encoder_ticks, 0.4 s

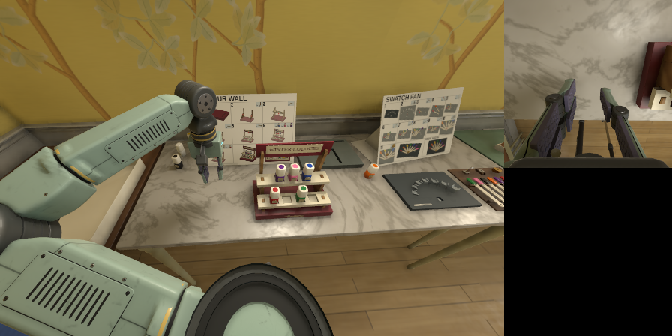R joints -86 104 74 118 70 98 136, 591 165 142, -1 1 -100, 15 -99 -1, 33. Torso joints 616. Base. Camera 237 7 547, 70 6 -71, 9 -100 0
1074,3226,2885,3392,2846,3168,3592,33,616,0,0,2048

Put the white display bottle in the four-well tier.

1072,3227,2883,3394,2844,3169,3591,33,616,75,10,2047
